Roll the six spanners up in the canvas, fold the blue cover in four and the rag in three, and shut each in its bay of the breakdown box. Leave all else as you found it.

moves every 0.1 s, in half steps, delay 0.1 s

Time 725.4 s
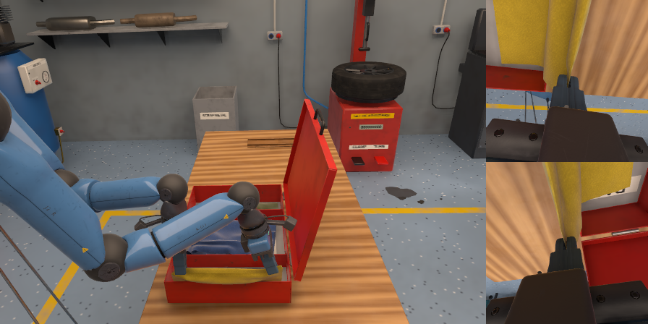C528 R511674432528596498502501600003e423631399 L451675434499599486498485401003e374624460

R500488536 L499488538513500500500
R500486536 L500486536512500499500
R501486534 L500488533510500500500
R501484530 L499488528510500500500
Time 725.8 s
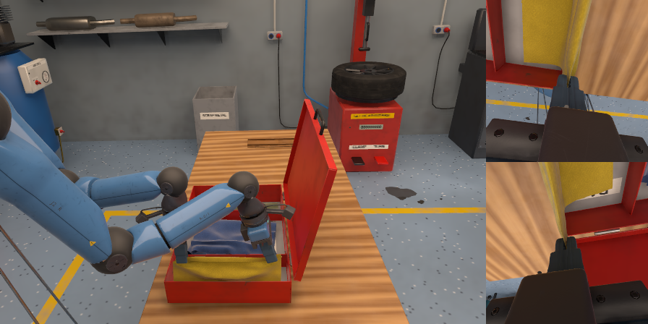C528 R511671440528596498502501600003e425629403 L451673442499600494498494400003e374624461

R500486526 L498488524510500500500
R499488518 L499490518507500499500
R501490512 L500492513506500501500
R501494507 L499496508
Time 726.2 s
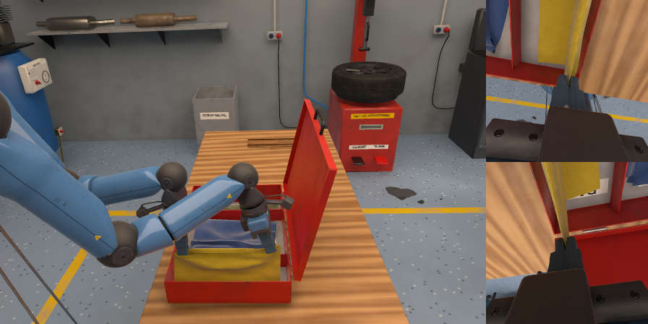C528 R511669444528596498502501600003e427628405 L451671446499600499498499400003e373624462

hold
hold
hold
hold
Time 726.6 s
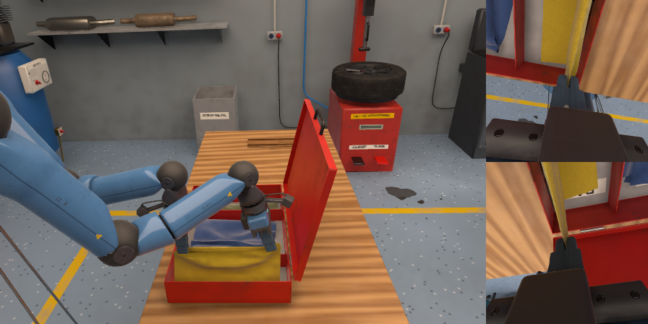C528 R511668445528596499502501600003e427628405 L451671447499600500498500400003e374624462

hold
hold
R499502498 L500502500
R499504498 L500506500
R500506500 L498508501
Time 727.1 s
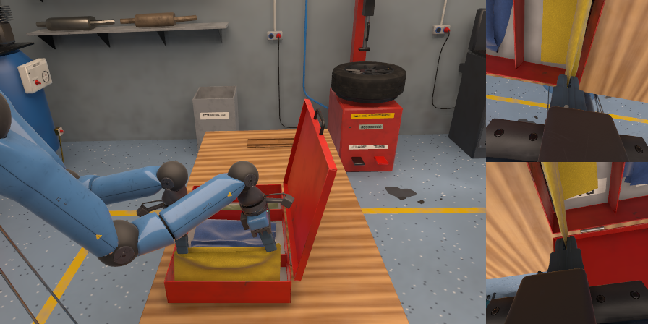C528 R511669444528596499502501600003e427628405 L451671447499600500498500400003e374624462

R500508503 L498512501
R498510504 L497516500
R498512504 L496516498
R499516506 L497518502
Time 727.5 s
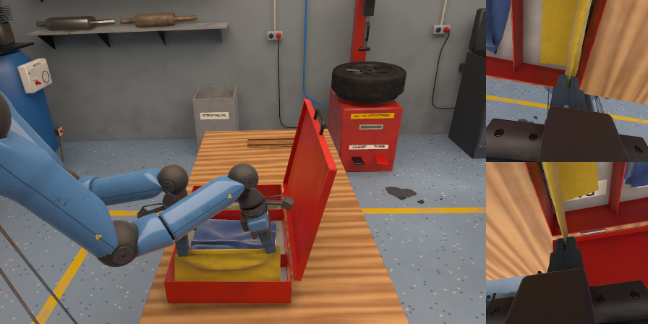C528 R511671445528596499502501600003e427628405 L451674447499600500498500400003e373624462

R500518510 L498522507
R501520517 L498524514
R501524527500500500500 L497526522
R502526532501500502500 L499528528
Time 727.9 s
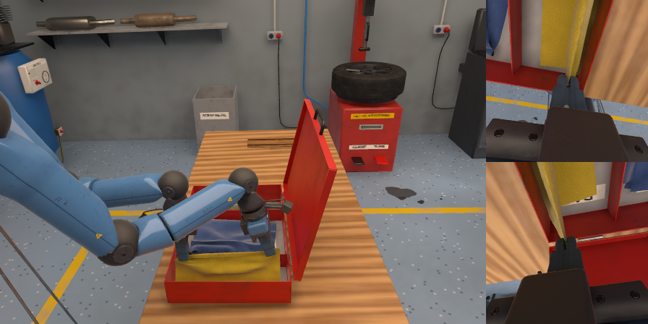C528 R511675447528596499502501600003e427627406 L451678448499600500498500400003e372625463

R501526534501500502500 L501530530
R500528533 L499530528
R498530530 L497528528
R498532530 L495528529
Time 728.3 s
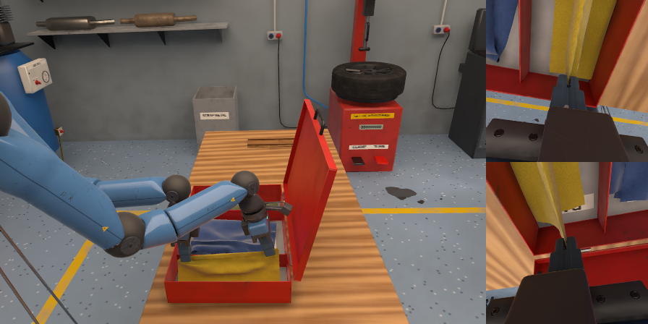C528 R511681455526596499502501600003e429625410 L451685455499600500498500400003e372626465

R499534531 L496528531
R502530529 L498526527
R504526528 L500524523
R503520520 L501520517
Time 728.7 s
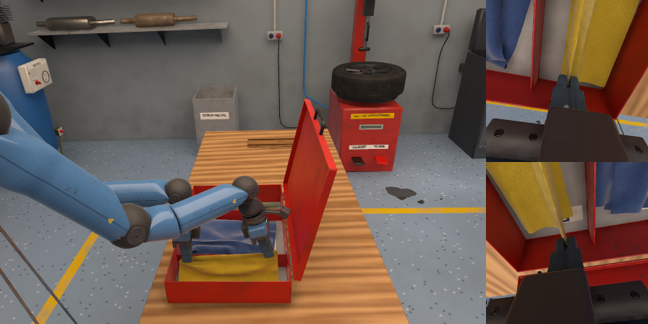C528 R511690462526596499502501600003e432622416 L450692462499600500498500400003e371626468

R503514513 L500514513
R501508507
L498500501
hold
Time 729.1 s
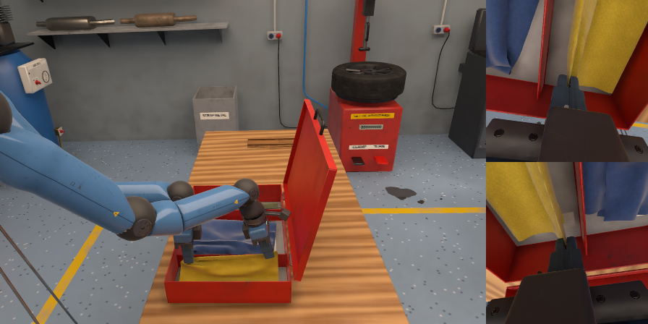C528 R511693465526596499502500600003e433620417 L450695464499600500498500400003e371626468

hold
hold
R500506497497500500500 L499504498
R499512496496500501500 L498510497497500500500
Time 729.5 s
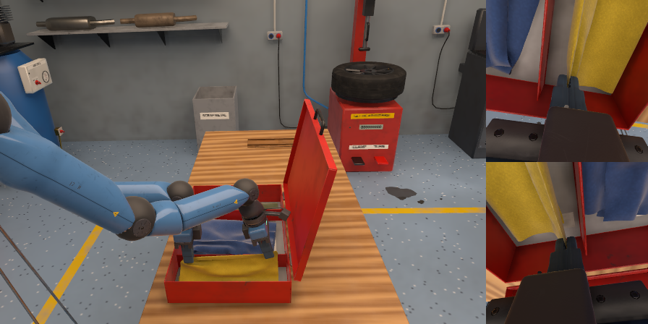C528 R511693465527596499502501600003e433620417 L450695464499600500498500400003e371626468

R499512496494500502500 L498512497494500499500
R498514494494500502500 L496512495493500501500
R498514491493500501500 L497514492491500502500
R497514487491500502500 L499516488491500502500
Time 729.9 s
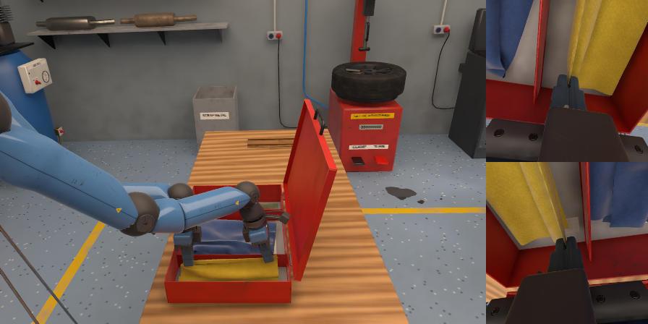C528 R511696464525597494502505600003e435619419 L450698463499600495498495400003e371626469

R498516481490500503500 L498514484490500500500
R500518477487500503500 L497512480487500500500
R499514476487500503500 L497512480487500500500
R498510474487500503500 L500512480488500501500
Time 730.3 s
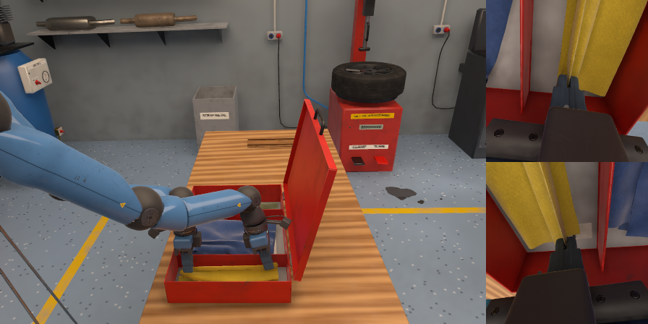C528 R511700459523596486502514599003e437616421 L450701460499599487498487401003e372626470

R498510474487500500500 L497510480488500501500
R499510473487500500500 L497508480487500500500
R499508476488500501500 L496506482487500500500
R500506480490500500500 L499504486490500500500
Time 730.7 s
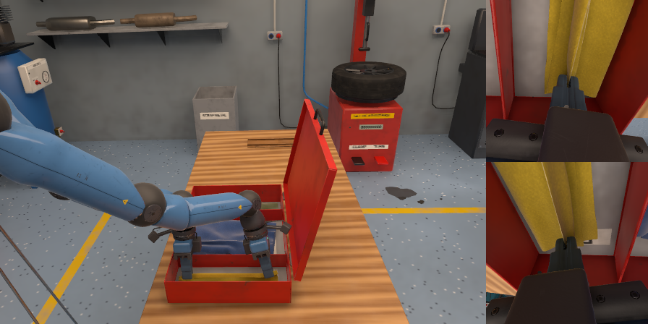C528 R510702453522595476502524597003e439614422 L449703455499597477498477403003e373625470

R499504486493500498500 L499502488493500501500
R500502490494500499500 L499502488496500501500
hold
L499498498498500501500
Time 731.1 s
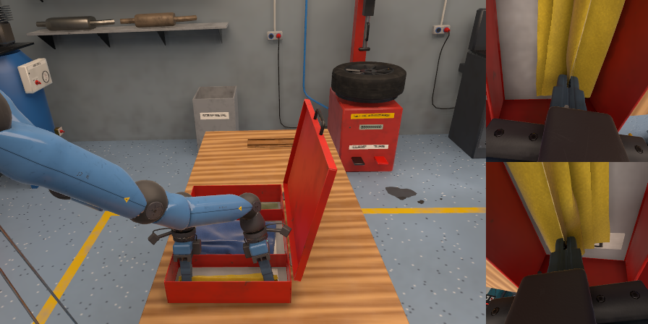C528 R510703451522593472502528596003e440613422 L449704453498596473498473404003e373625470

R499500498
hold
hold
R501486504503500498500 L500486500503500500500
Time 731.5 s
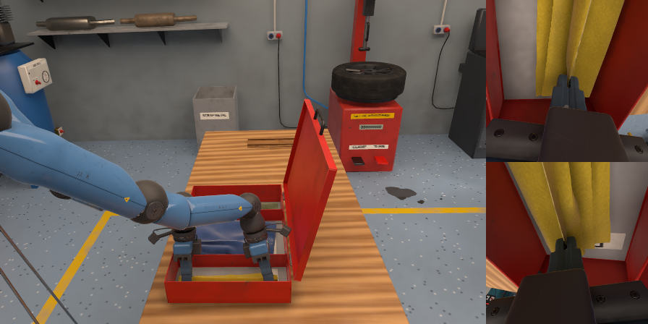C528 R510703451522593472502528596003e440613422 L449704453498596473498473404003e373625470

R502472509508498497500 L501474504507500499500
R503464513510498497500 L501466507510500500500
R501460514512500499500 L499464508512500499500
R502466519513500497500 L498470514513500500500
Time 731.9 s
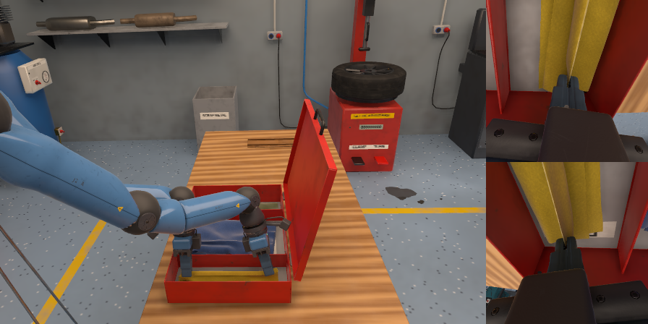C528 R510696453524595479502521598003e435619418 L450697454499598480498480402003e371626469

R502476522514500499500 L500478520516500501500
R504482528514500499500 L503484523516500501500
R503488530514500499500 L502488526516500501500
R501492530514500499500 L502492529514500499500
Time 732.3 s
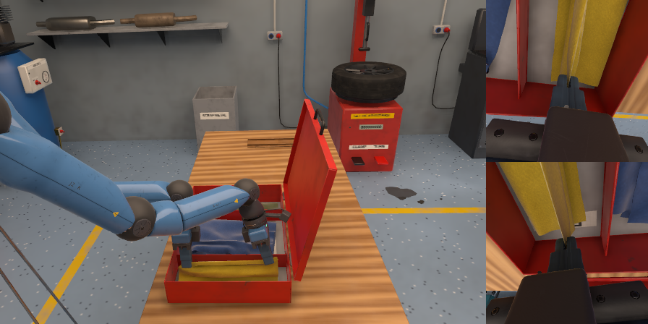C528 R511692458525596488502511599003e434620417 L450693459499599490498490401003e371626469

R501496530514500499500 L502498529513500500500
R500504526513500500500 L501504527513500500500
R500510523510500500500 L501508524512502499500
R499516518510500500500 L500514523509502498500
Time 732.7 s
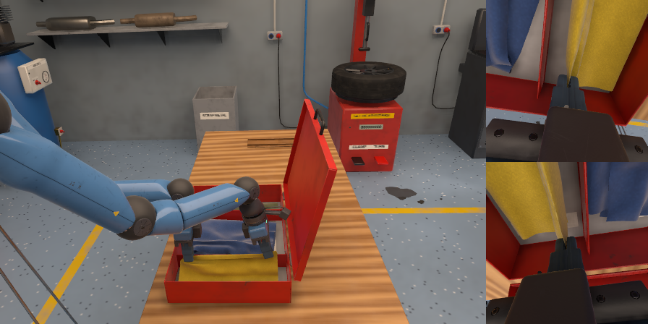C528 R511692465525597499502501600003e434620417 L450694466499600500497500400003e371626469

R499518516507500499500 L500516520507500499500
R500518510504500499500 L501516514
R499516508504500499500 L501514507503500500500
R499512506 L501512504503500500500
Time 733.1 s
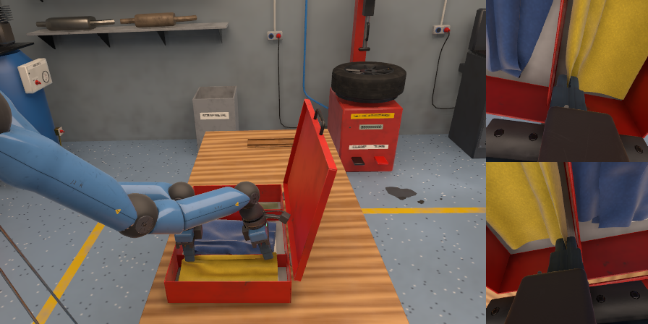C528 R511696468525597503502497600003e435619418 L451698469499600504497504400003e372626469

R501508504503500500500 L500510503
R500508503 L498508501502500499500
R500506500 L499508498
hold
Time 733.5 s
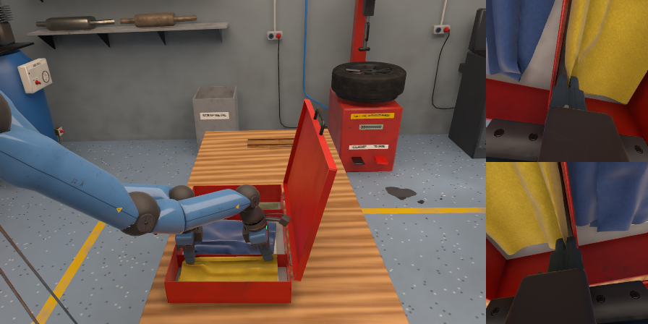C528 R511698468525597504502495600003e435618419 L451700469499600505497505400003e372626469

R500500500
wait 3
R500494497 L500496497
R499488493497500500500 L499490493498500501500
R499486488496500501500 L499488488496500501500
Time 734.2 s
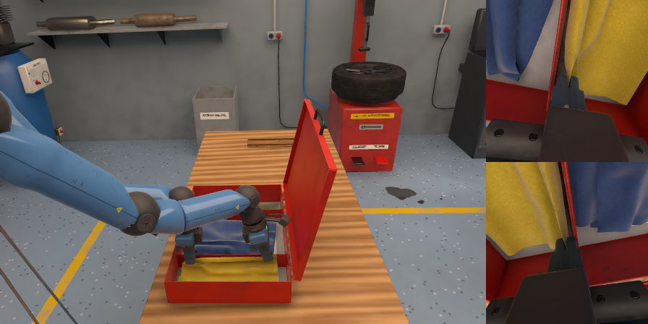C528 R511698468525597504502495600003e435619418 L451700469499600505497505400003e372626469

R500484487494500499500 L499490486494500499500
R501488484494500499500 L498492484494500499500
R499494483493500501500 L498494481493500501500
R500498480490500500500 L497498480491500502500
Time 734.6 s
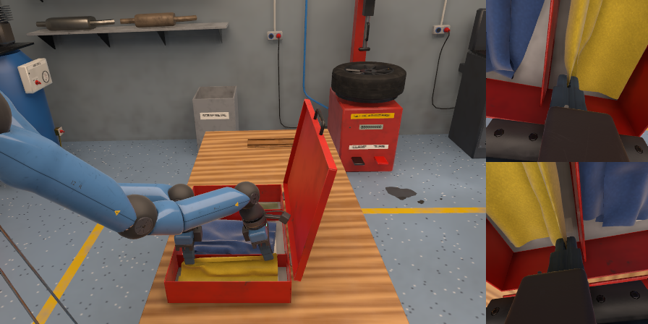C528 R511695465525597500502499600003e434620417 L451697466500600501497501400003e371626469

R498498478490500500500 L498500478490500500500
R497500477490500500500 L497500480490500500500
R496502475488500501500 L497502480488500501500
R496506475488500501500 L498506481488500501500
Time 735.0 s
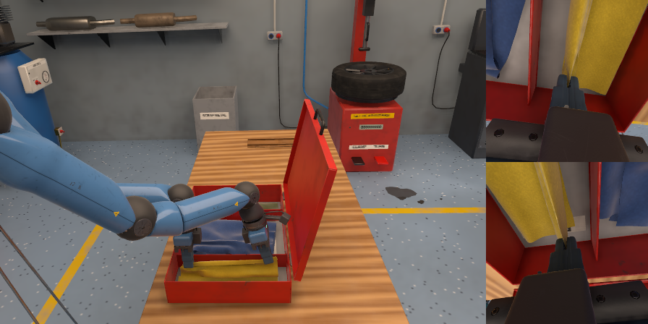C528 R510695460525597492502508600003e434620417 L450697461499600493497493400003e371626469

R499510476488500501500 L498508481490500500500
R498516478490500503500 L498510481490500500500
R498516478490500503500 L498512481490500500500
R500516480490500500500 L501514484490498500500
